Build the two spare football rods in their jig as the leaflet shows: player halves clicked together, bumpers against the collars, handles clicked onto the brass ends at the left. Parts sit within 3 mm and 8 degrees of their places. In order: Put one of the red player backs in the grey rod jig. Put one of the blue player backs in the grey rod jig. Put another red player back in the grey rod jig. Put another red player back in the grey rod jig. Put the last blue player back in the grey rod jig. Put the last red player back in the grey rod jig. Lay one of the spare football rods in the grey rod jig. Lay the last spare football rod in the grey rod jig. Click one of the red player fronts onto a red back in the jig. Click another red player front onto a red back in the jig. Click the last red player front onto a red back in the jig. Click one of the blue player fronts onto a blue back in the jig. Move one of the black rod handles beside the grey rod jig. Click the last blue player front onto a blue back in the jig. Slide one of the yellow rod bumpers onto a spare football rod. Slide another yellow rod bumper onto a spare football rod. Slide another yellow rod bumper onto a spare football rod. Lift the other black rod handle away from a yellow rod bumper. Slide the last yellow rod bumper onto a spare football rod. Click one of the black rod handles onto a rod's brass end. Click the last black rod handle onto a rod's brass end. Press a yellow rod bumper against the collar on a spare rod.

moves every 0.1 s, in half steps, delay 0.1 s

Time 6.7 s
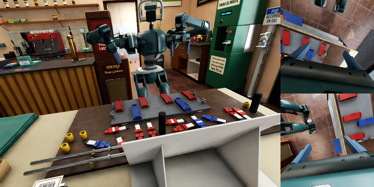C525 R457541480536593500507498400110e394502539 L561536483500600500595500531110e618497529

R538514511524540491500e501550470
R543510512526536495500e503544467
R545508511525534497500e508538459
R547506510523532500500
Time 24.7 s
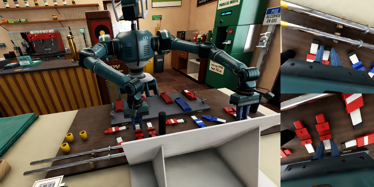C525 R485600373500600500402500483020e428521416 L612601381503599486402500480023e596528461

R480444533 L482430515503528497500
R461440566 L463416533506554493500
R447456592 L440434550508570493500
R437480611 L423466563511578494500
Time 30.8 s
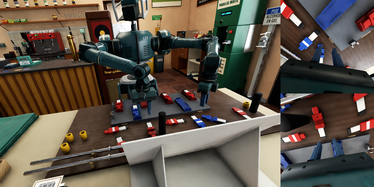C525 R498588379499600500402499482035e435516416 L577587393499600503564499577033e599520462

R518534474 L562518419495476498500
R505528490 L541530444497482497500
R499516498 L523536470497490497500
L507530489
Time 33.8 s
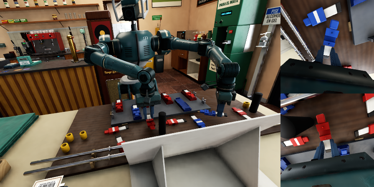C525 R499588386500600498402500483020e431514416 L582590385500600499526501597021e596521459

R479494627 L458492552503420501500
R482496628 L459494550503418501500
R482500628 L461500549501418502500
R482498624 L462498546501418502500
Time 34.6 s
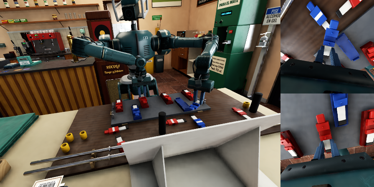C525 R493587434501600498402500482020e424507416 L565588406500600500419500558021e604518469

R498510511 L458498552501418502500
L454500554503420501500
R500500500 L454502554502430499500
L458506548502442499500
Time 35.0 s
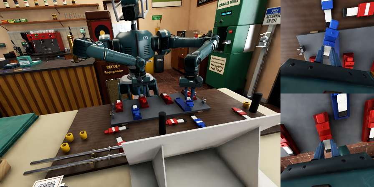C525 R492589436500600499402500482020e425508416 L555587417500600501400500503021e606519471

L470512535501466502500
L482514522501486502500
L493510509
hold
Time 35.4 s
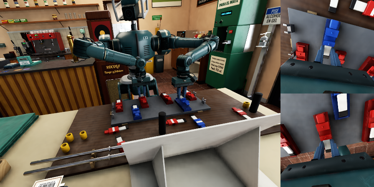C525 R492589436500600499402500482020e425508416 L550590424500600501402500481021e606520472

hold
hold
R501506502503500501500 L501502502502500499500
R501512504505500502500 L501506504504500500500
R501512502 L501508504
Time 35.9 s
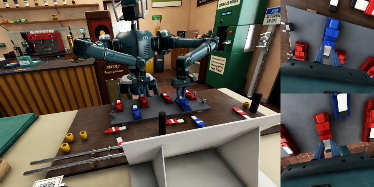C525 R493590437500600500402500482020e425509416 L550590424500600502402500482021e606520471

R502510499 L501508502503500501500
R501508497 L500508500e499496498
R501508497 L499508498
R499510498497500499500 L501508497
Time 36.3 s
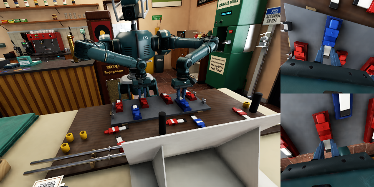C525 R493592436499600501402500482020e426511416 L550592424499600504402500482021e606520471

R500510500493500498500 L501510497
R500506500 L499510498497500499500
L498512501496500500500
hold
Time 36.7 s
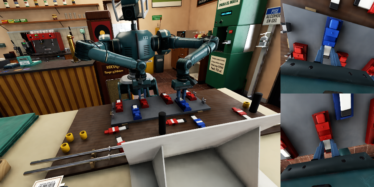C525 R493594436500600498402500482020e426511416 L550593424500600502402501481021e606521471

hold
L501510502501500502500
L503508501
hold
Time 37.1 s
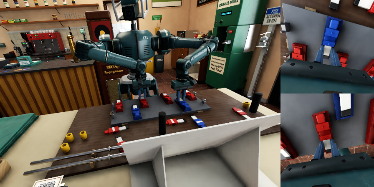C525 R493594436500600498402500482020e426511416 L550594424499600501402500481021e606521471

hold
R500502500500500500515 L504502499499500498515
hold
hold
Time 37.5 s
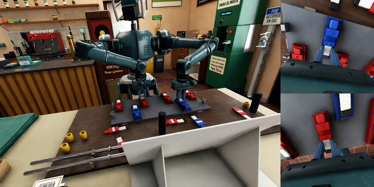C525 R493594436500600498402500482027e426511416 L550594424500600501402500482030e606521471

hold
hold
hold
R499484496500498500500 L501482497500502500500
R493468488498494501500e491472504 L511466489498510501500
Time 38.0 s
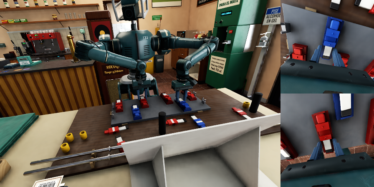C525 R493594436500600498402500481035e426510416 L551594424500600501402500482036e606521472

R479464455496482500500 L538464460493530498500
R465472417494470500500 L565472429490550495492
R456484393491458499500 L579484413486566492500
R451494386489450500492 L579494413484574491500
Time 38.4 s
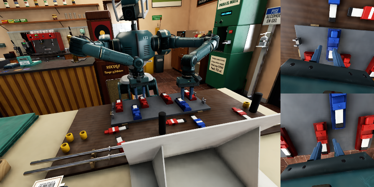C525 R487587424501600494406499466035e415505418 L560587413501600495400502509028e607518473

R447498381486442503500 L579498415483578489500
R447500381485440506500e456496512 L574500417484578485500e495496491
R447502381485438506500e464498511 L574500417485576482500
R449500380483436506500e466504511 L575498416486576480500
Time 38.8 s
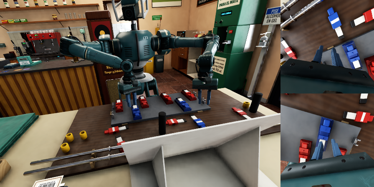C525 R476586398502599485429491430027e405505420 L577587395503598482422514561028e606518471

R448500383484436508500e475508507 L579500415485574478500
R448500383483436511500e486510503 L579502413487572477500
R450500382483438513500e494514500 L571508422490560478500
R449500380483442513500e501518497 L555516437491544482500
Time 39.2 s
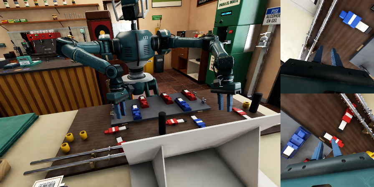C525 R464586373504597476469478407027e401507421 L594587376505595471467529590028e601520465

R447498381483446513500e509516495 L532524460494524489500
R450500390486452514500e516522492 L510526481
R461506408489464511500 L500516494
R473516429492474507500
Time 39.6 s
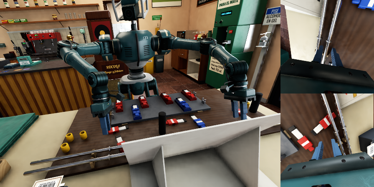C525 R453586348505595468508468406027e404512420 L600591369506594467483534592028e597524461

R486522456493484505500 L500502500
R500522483
R502514495
R502506499
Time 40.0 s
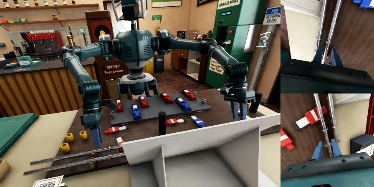C525 R450590340506594465517465408027e407516419 L600592369507594466483534592028e597524461

hold
hold
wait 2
R503500501
hold
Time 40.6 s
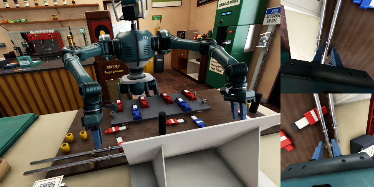C525 R450591340506594465517465408027e407516419 L600592369507594466483534592028e597524461

hold
hold
R508492504 L506492504
R513488506 L511488507
R511496502 L511496502
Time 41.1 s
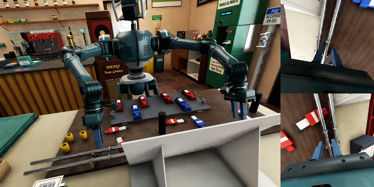C525 R452589341506594465517465408027e407516419 L601590370507594466482534592028e598523462

R506508498 L506508498
R503510497 L500510496
L499504498
hold
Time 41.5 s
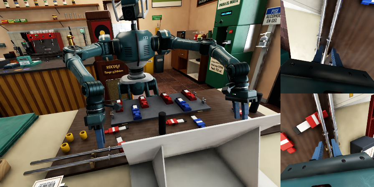C525 R452591340506594465517465408027e408516418 L602592369506594466483534592028e597524461

hold
hold
R499508498 L501508497
R500518494 L502516493
R501526491 L501524491
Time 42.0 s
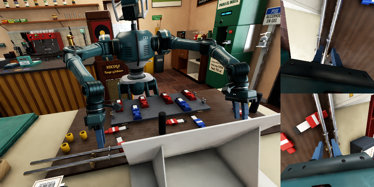C525 R452592340506594465517465408027e409518418 L602593369507594466483534592028e596525460

R501526491 L503528490498500501500
R500520494 L502522493
R500512494 L500514496
R501506497
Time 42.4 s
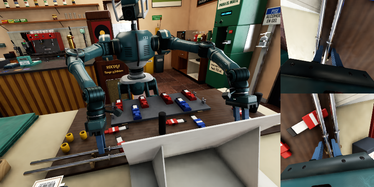C525 R452596338506594465517465408027e412521418 L602598367506594466482535592028e594528459

hold
hold
R500500500499502498472 L502500499500500500472
hold
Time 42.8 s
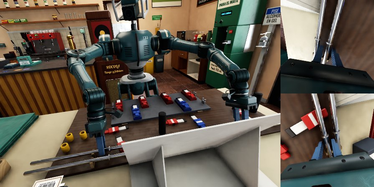C525 R453597338506594465517465408027e412521418 L602598367506594466482535592027e594528459

R500500500500500500500
hold
L500498500500500500500
hold
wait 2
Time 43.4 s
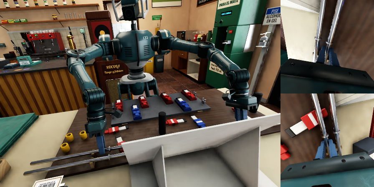C525 R452597338506594465517465408013e411521418 L602598367506594466483535592013e594528459

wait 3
R500482500 L500480500
R500460500 L500458500
R500424500503500501500 L500424500503500501500
R500398504505500502500 L498398507505500502500
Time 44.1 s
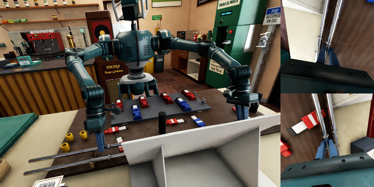C525 R453589338506594466517466408013e410517418 L602590367506594467483534593013e595524459

R494388524509500501500 L495388526507500502500
R489400551511500502500 L489400551511500502500
R485434585513500501500e441446526 L485434585514500503500
R479468610514500503500e428458536 L479466610514500503500
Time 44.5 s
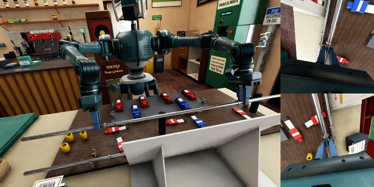C525 R451570348504596473517473405013e402505421 L600570377505596474483526595013e603514467

R477494626516500503500e427474538 L476492624514500503500
R477506626518500502500e433486538 L476506624517500504500
R477516626518500502500e439492538 L476516624517500504500
R478522624518500502500 L476524624517500504500
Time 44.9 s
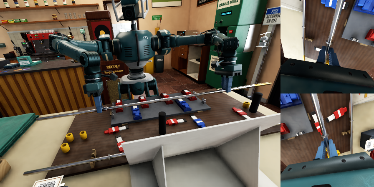C525 R446571375502599484518483403013e387501430 L596571404504599485482516597013e613512485

R478530619516500503500 L477530622517500504500
R478536619516500503500 L476536620517500504500
R478538619515500501500 L476540618515500505500
R479540615513500501500e458514535 L479542615512500504500
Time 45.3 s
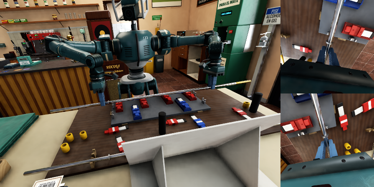C525 R441578400500600494518494402013e377504437 L591578429501600495482505598013e618515501

R481538599509500501500e468514529 L481540599510500503500
R484536578e473516525 L484538578
R492530548 L490530548
R496524525502500499500 L494524524
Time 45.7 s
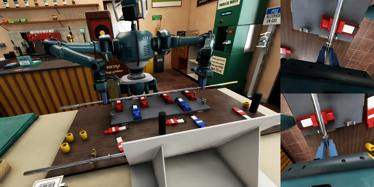C525 R438586416499600498518498402013e371507442 L588586446500600499482501598013e619518513

L498512507
R501502502
hold
hold
hold
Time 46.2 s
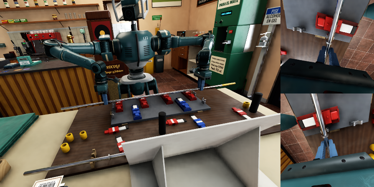C525 R438588417499600498518498402013e371508442 L588588447500600500482500598013e619518514

hold
R500504500 L498506501
R499512498 L498514501
R499518498 L498518501
R500518500 L497516499e502496493
R501514502 L500514500
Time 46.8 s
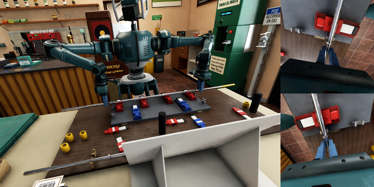C525 R438591417499600498518498402013e372509441 L587592447500600500482500598013e619518513

R501512502 L500512500
R501510502 L498510501
R500506500 L499506498
L500502500
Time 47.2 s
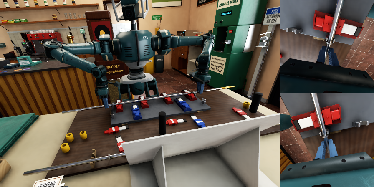C525 R438594417499600498518498402013e372509440 L587594447500600500482500598013e619518512

hold
hold
R500504500502500499515 L500502500500500500515
hold
hold
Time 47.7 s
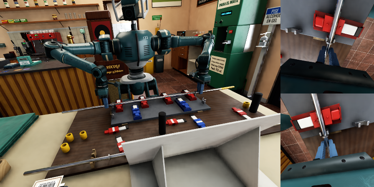C525 R438594417499600498518499402020e373510440 L587595447500600500482500598020e619518512

hold
hold
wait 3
L500502500
hold
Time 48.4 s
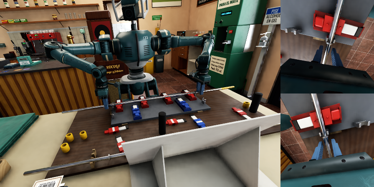C525 R438594417500600499518499402028e373510440 L587595447500600500482500598028e619518512

hold
hold
R500482500 L498482501
R500462496 L500462496
R505446468493500498500 L506446470495500498500
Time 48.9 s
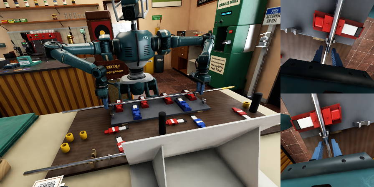C525 R438592417500600499518499402028e372509441 L587592447500600500482500598028e619518512

R511444438489500498500 L511442438489500498500
R517462402484500497500 L515460403484500497500
R520486377480500497500e535484468 L518484378482500496500e493490424
R523498368477500496500 L521498366479500495500e486490418
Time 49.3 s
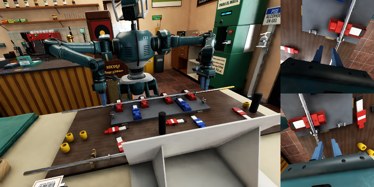C525 R440582401502599489518489402028e376505437 L590583431502600491482510598028e618516502

R522498364475500496500 L522498364475500496500
R521498366475500496500 L522498366474500495500
R522498366474500495500 L522498366473500495500
R524500363474500495500 L521500362473500495500
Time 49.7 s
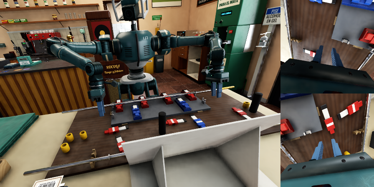C525 R445581373504596473517472405028e386506429 L594582402505596474483526595028e613516485

R524500363474500495500e561516462 L522500364474500495500
R522502364475498496500e569522461 L522502366477500496500
R521508373477498496500e570530465 L523508374479500495500
R516528406482500496500 L516528405483500496500
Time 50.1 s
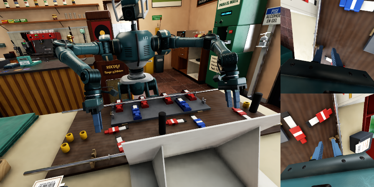C525 R450581344508590457517456412028e401511421 L599582373507590458483543589028e603520467

R510546441487500499500 L510546441486500497500
R505544468 L508546469
R503532484496500500500 L505534485
R502518493 L502518493
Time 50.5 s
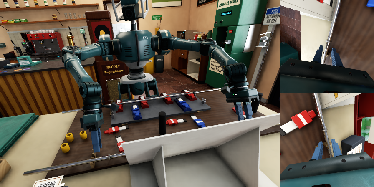C525 R452589332509587451516450415028e408518419 L601590361509587451484549585028e597526461

hold
hold
hold
R504494505 L507494506
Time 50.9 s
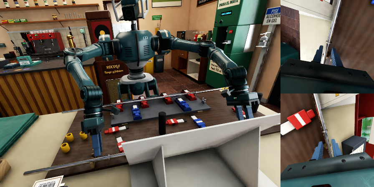C525 R452591331509586450516449415028e408519418 L601592360509587451484550585028e596526460

R510490509 L512490508
R510496505 L512496504
R507508497 L507506495
R504510494 L502510495
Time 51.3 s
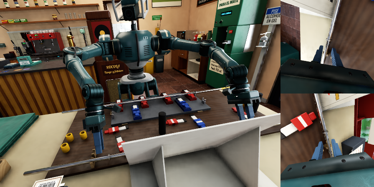C525 R453590332509586450516449415028e409518418 L603591361509587451484550585028e597526461

hold
hold
hold
hold
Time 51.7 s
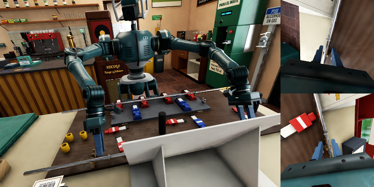C525 R454591332509586450516449415028e409519418 L603592361509587451484550585028e597527461

R500508496 L500508496
R502516493 L503516490
R502522489502500499500 L503522484
R501524487 L503524484
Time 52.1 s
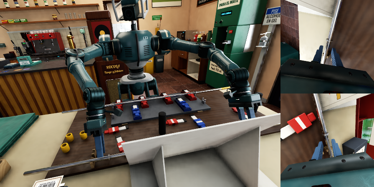C525 R454594330509586450516450415028e411521418 L604595359509587451484550585028e594529459

R503522490 L502520489
R502512493 L502512493
L500504496
hold
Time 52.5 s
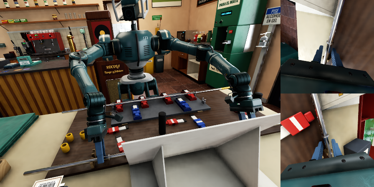C525 R454597329509587451516450415028e414524417 L604598357509587451484550585028e591531456

R500500500
R500500500500500500472 L498500501500498500472
hold
hold
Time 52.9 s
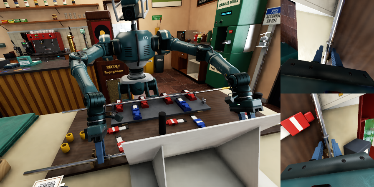C525 R454597329509587451516450415028e414524417 L604598357509587451483550585019e591531456

hold
hold
hold
hold
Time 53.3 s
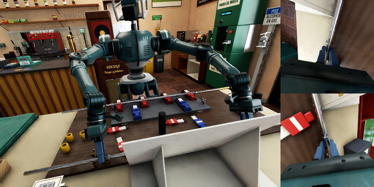C525 R454597329509587451516450415013e414524417 L604598357509587451484550585013e591531456

hold
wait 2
R500484500 L502482499
R499464503 L501462502
R497428510503500501500 L499428509503500501500
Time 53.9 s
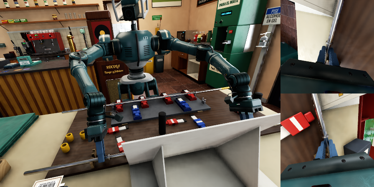C525 R455595329509587451516450415013e413522417 L604596357509587451484549585013e592529457

R494404524510500503500 L496404525507500502500
R492396541514500503500 L493394543514500503500
R487406562521500505500 L487404562521500505500
R483430585524500506500 L484430587524500506500e538450545
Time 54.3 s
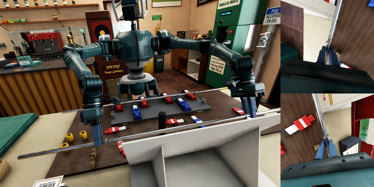C525 R453576336507590458516457411013e406510419 L603577364508591458484542589013e599518463

R480456606526500505500 L480456608526500507500e546464560
R478482617527500505500 L478482619528500507500e543476565
R476498620529500504500e448480528 L476498620528500507500
R476512618527500505500e454486526 L476512620528500507500
